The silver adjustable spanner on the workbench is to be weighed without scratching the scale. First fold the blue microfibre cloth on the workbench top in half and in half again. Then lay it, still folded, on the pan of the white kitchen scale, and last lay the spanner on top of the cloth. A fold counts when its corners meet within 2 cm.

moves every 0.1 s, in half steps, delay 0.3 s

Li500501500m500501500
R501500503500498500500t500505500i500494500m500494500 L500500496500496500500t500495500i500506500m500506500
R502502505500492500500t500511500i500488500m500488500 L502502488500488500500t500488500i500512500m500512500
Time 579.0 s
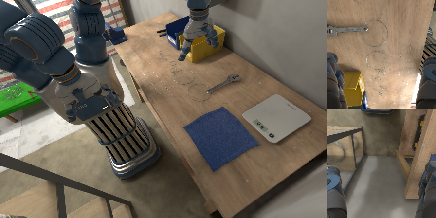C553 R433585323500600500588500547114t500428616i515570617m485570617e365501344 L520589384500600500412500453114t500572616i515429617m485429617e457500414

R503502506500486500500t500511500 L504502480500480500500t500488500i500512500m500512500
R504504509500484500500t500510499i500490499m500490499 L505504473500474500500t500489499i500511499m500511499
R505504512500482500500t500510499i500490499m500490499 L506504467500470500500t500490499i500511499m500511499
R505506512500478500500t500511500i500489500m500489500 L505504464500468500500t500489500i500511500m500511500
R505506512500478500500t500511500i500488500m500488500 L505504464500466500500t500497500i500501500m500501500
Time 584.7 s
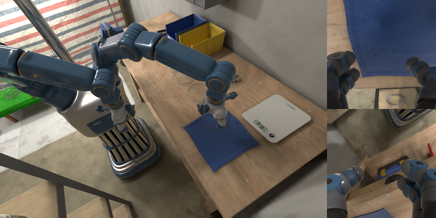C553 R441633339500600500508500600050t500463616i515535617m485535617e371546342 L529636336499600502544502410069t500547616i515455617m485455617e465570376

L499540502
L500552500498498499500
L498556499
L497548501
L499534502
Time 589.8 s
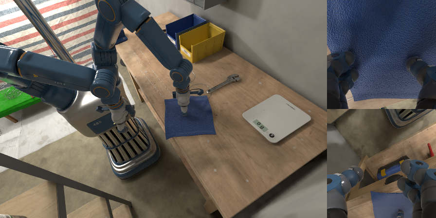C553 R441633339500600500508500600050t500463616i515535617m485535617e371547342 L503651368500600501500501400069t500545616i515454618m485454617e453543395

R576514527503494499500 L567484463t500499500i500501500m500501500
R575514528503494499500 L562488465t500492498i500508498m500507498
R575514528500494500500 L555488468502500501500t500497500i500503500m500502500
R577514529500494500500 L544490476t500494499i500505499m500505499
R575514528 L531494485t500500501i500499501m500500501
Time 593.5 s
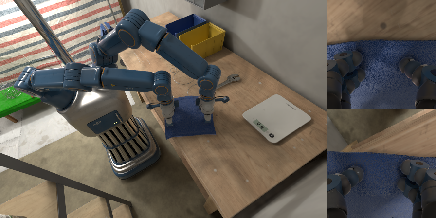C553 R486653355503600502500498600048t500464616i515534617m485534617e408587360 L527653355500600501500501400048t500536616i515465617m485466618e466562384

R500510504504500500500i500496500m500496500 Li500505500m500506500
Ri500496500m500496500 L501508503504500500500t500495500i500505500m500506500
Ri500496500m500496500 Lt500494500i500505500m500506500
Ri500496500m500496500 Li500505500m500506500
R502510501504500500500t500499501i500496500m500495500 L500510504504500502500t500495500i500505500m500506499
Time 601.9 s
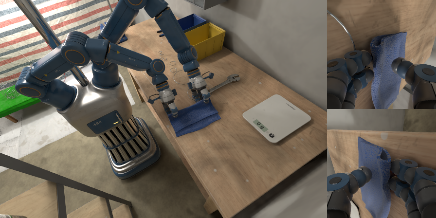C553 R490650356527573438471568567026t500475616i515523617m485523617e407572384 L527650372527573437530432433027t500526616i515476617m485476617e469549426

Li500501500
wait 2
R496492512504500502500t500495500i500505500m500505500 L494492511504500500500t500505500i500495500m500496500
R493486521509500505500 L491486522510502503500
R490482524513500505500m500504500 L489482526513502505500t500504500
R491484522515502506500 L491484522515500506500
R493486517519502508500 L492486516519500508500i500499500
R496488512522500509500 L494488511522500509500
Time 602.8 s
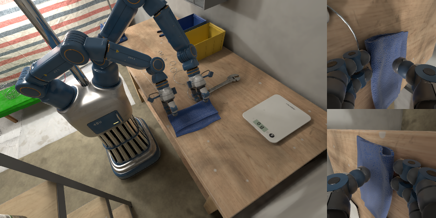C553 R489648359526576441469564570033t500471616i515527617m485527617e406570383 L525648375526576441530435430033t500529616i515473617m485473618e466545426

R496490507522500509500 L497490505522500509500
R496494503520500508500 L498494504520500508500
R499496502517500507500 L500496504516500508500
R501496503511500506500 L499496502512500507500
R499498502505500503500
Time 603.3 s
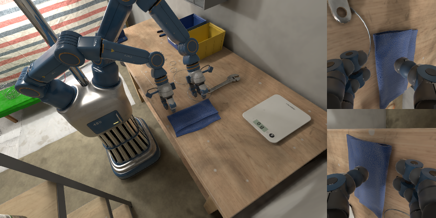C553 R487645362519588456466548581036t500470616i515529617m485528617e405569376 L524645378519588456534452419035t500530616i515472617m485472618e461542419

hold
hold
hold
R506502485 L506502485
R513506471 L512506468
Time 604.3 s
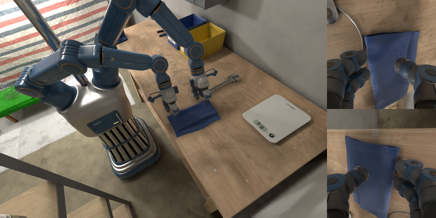C553 R490646356516591462464541584036t500470616i515529617m485528617e407575371 L527646371516591462536459416035t500530616i515472617m485472618e463545411

R506508485 L507506483
R505502487 L508502481
R504500488 L508500481
R504500488 L507500483
R505500491 L505500487
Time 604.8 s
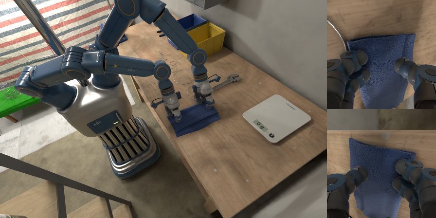C553 R492649351516591462464541584036t500470616i515529617m485528617e409579370 L529649366516591462536459416035t500530616i515472617m485472618e466548407

R503500495 L502500492
hold
L500498500
hold
hold
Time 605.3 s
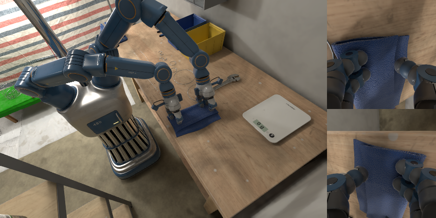C553 R493649349516591462464541584036t500470616i515529617m485528617e409581369 L530649363516591462536459416035t500530616i515472617m485472618e466550405

hold
R500502500 L500502500
R500506500 L500506500
R500510500 L500508500
R500510500 L499506502
R500508500 L498506499
R500508496i500500501 L501506494m500499500
R502506492m500501501 L505504491502500501500
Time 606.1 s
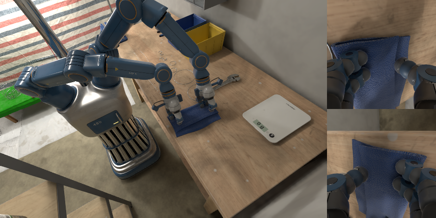C553 R493650349516591462464541584035t500470616i515528617m485528617e409582369 L530650363516591462536459416035t500530616i515472617m485472618e467550405

R503506490 L507502488
R504506488m500502501 L505504487i500499500
R504506488i500501501 L504504488m499498500
L505502491
hold
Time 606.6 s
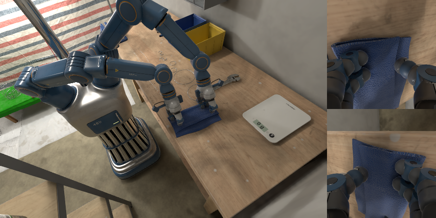C553 R494650347516591463464541584035t500470616i515528617m485528617e410583369 L531650360516592463536460416035t500530616i515472617m485472617e467551402

Rm499502501 Li500499501
Ri500502500
Li501499501
R502494496t500495500i500508500m499507500 L500492500t500506500i501492500m500492500
R502474496t500493500i500511500m499511500 L500472500t500512500i501485500m500485500
R494460499500502500500i500511500m500511500 L499458497501506498500t500517500i501477499m500478499
R479454500504504500500i500505500m500505500 L495454493502516496500t500519500i500480499m500481500
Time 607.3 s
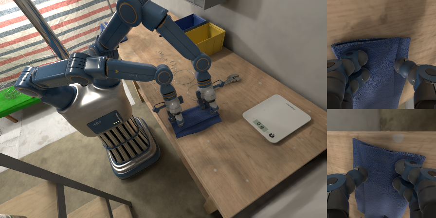C553 R494650347516591463464541584036t500470616i515528617m485528618e410584368 L531650359516592463536460416036t500530616i515472617m485471617e467551402

R470462498506506501500i500501500m501500500 L493466492505524494500t500515500
R463478497506508501500i500498500 L493484487507530495500i499493500
R461490497508510502500 L492496485507532495500m500497500
R459492496510510503500 L492500485508534493500
R459494496510510503500 L492500485508534493500
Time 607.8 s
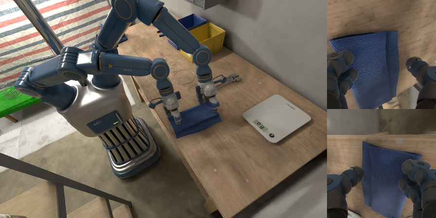C553 R489641346515593465467538586051t500463616i515537617m485537618e405573365 L530641358514592464523461411078t500550616i516449617m485449617e464548402

R459494496508510502500 L491500484508534493500
R460494499508510502500 L492500485508534493500
R459494496508510502500 L491500486508534493500
R459494496508510502500 L491498486508534493500
R461494497508510502500 L491500484508534493500
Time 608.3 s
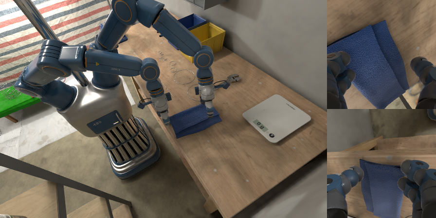C553 R478639345510595471475530592050t500463616i515536617m485536618e398563360 L528641353508594468491468406083t500553616i515447617m485448617e464550400

R461494497510510503500 L491500484507534495500
R459494496510510503500 L492500485508532493500
R459494496508510502500 L491500486508532493500
R459494496508510502500 L492498485508534493500
R460494499509510500500 L491500486508534493500
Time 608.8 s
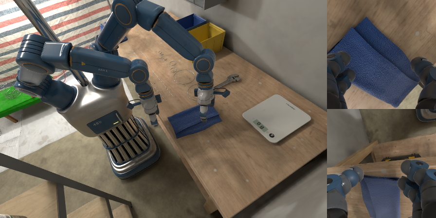C553 R468638344506597478483522596050t500463616i515536617m485536618e391556355 L526641349505596473459477412083t500553616i515447617m485448617e464551397

R460494499508510502500 L491500486508534493500
R459494496508510502500 L492498485508534493500
R459494496510510503500 L491500484507534495500
R459494496510510503500 L491500484507534495500
R461494497508508502500 L492500485508532493500
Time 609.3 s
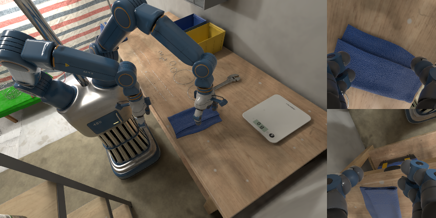C553 R456636343503599485492515599050t500463616i515536617m485536618e383550351 L524641345504598479432487428083t500553616i515447617m485448617e464553394

R461494497508508502500 L491498486508532493500
R458494498508510502500 L491500486508534493500
R459496496508510502500 L491500486508532493500
R463494497508508502500 L491500486507530495500
R470496498506508501500 L492498489506526497500
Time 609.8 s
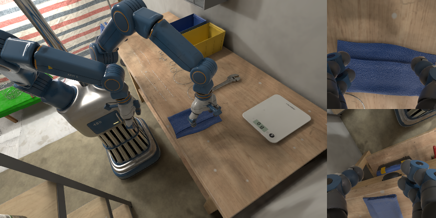C553 R445635342501600493501507600050t500463616i515536617m485536618e375545347 L522641341504599486412497453083t500553616i515447617m485448617e464555390

R479496500506506501500 L497500494505518496500
R487498500 L497500496504510497500
hold
hold
hold
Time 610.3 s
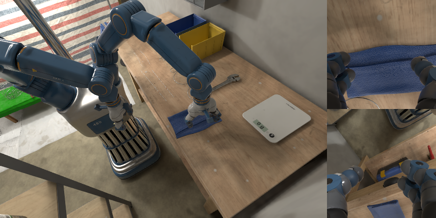C553 R437634342500600500508500600050t500463616i515536617m485536618e369543345 L520641338505599491403503474083t500553616i515447617m485448617e463555388

L500512500
L500526500
L500536500498500499500
L499536502
L499530502
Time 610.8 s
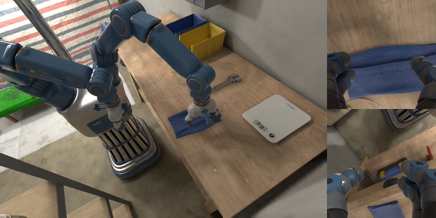C553 R437634342500600500508500600050t500463616i515536617m485536618e369543345 L520643337505599491403503475083t500553616i515447617m485448617e464557387

L499524502
L500514500
hold
L500498500501500498500
hold
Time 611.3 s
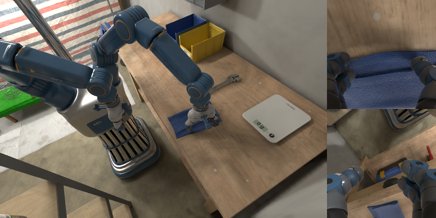C553 R437634342500600500508500600050t500463616i515536617m485536618e369543345 L520652338506599491403503475083t500553616i515447617m485448617e465560386

hold
L499500502
L499506502
L500512500
L500516500
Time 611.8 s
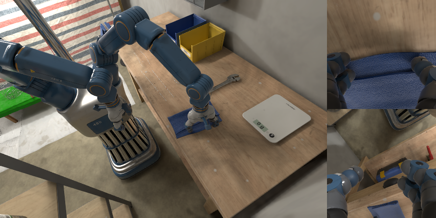C553 R437634342500600500508500600050t500463616i515536617m485536618e369543345 L520652338506599491403504475083t500553616i515447617m485448617e465559386

L500514500
hold
hold
hold
L499508502501496498500
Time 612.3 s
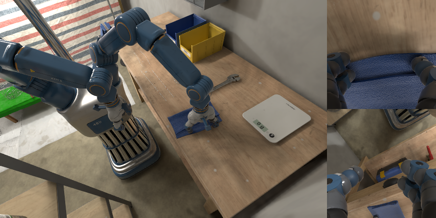C553 R437634342500600500508500600050t500463616i515536617m485536618e369543345 L520653338506599491403503475084t500554616i515447617m485448617e466561385

L499508502501490498500
L498506499501484498500
L498506499501480498500
L498506499501478498500
L496506500501476498500
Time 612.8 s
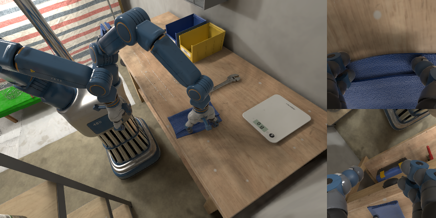C553 R437634342500600500508500600050t500463616i515536617m485536618e369543345 L520653338506599491404503471084t500554616i515447617m485448617e465560385

L496504500501474498500
L496506500500472500500
L494506499500470500500
L491506500501470498500t500499500m499501500
L491504500501468498500
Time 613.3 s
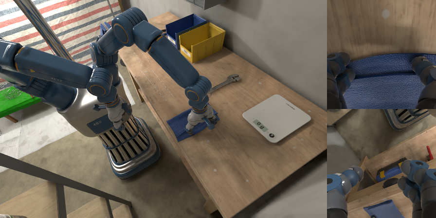C553 R437634342500600500508500600050t500463616i515536617m485536618e369543345 L519653338508599493413503451084t500554616i515447617m485447617e463560383

L488504501501466498500
L487504500503466499500
L485504499502464501500
L484504501500464500500m499501501
L482504500501464498500t500501501
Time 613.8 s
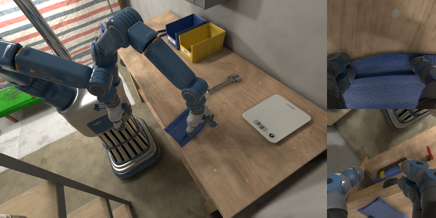C553 R437634342500600500508500600050t500463616i515536617m485536618e369543345 L517653338510599495430503428083t500553616i515447617m485447617e459558380

L479504500503462499500
L478506500502462501500
L478506500500462500500t500502500
L476506499502462501500
L473504499502464501500
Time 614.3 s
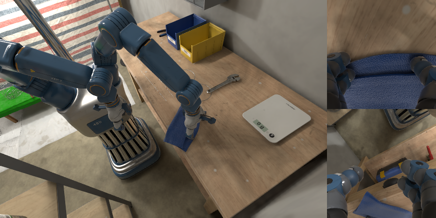C553 R437634342500600500508500600050t500463616i515536617m485536618e369543345 L512653338511599499458503409082t500553616i515447617m485448618e454557376

L473504499503464499500m499501500
L473504499503464499500
L473504499502466501500m499501499
L472504501502466501500
L470504500502468501500t500501499
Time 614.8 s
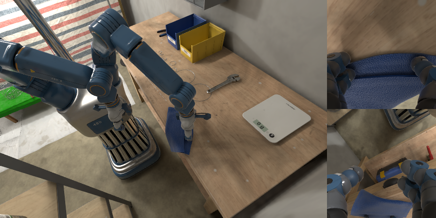C553 R437634342500600500508500600050t500463616i515536617m485536618e369543345 L506653337511599502491503400084t500554616i515447617m485448618e447555372

L470504500502470501500
L473504499502470501500
L475504500502474501500t500499500
L475504500502480501500m500499500
L476504499500486500500t500498501
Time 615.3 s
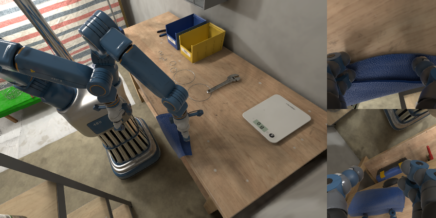C553 R437634342500600500508500600050t500463616i515536617m485536618e369543345 L499653337510599505521503402085t500555615i515447617m484449617e441554369

L478504500
L479504500502498501500t500498501m500499501
L482506500t500498501
L485506499m499499501
L490506502t500498500
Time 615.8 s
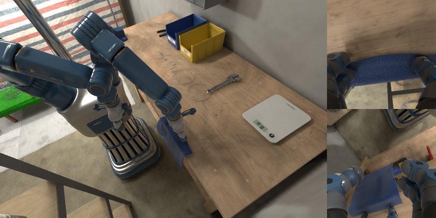C553 R437634342500600500508500600050t500463616i515536617m485536618e369543345 L494653337509599506534503406085t500555616i515447617m485448617e437553368

Lt500498500
hold
Lt500497500m498500500
hold
hold
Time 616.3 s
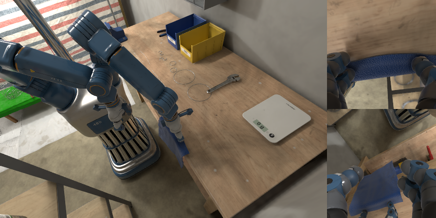C553 R437634342500600500508500600050t500463616i515536617m485536618e369543345 L491653337509599506534503406084t500554616i515447617m486448618e436552368

Lm497500500
Lt500498501
hold
hold
hold
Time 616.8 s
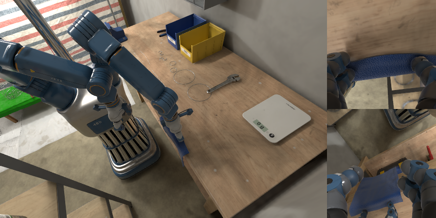C553 R437634342500600500508500600050t500463616i515536617m485536618e369543345 L491653336509599506534503406083t500554616i515447617m485447618e436552368

Lm499500500
hold
Lt500498500
hold
hold
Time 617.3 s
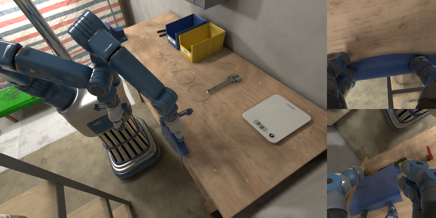C553 R437634342500600500508500600050t500463616i515536617m485536618e369543345 L491653337509599506534503406084t500554616i515447617m484447617e436552368

hold
Lm500501500
hold
hold
hold
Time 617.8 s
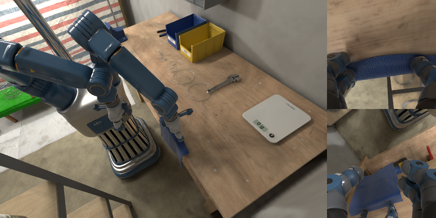C553 R437634342500600500508500600050t500463616i515536617m485536618e369543345 L491653337509599506534503406084t500554616i515447617m484447617e436552368

hold
Lm500501500
hold
hold
hold
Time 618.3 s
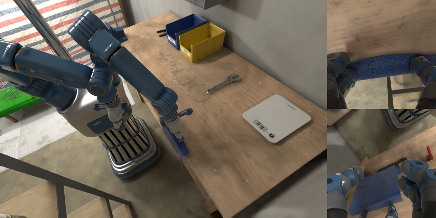C553 R437634342500600500508500600050t500463616i515536617m485536618e369543345 L491653337509599506534503406084t500554616i515447617m484448617e436552368

Lm501501500
hold
hold
hold
hold
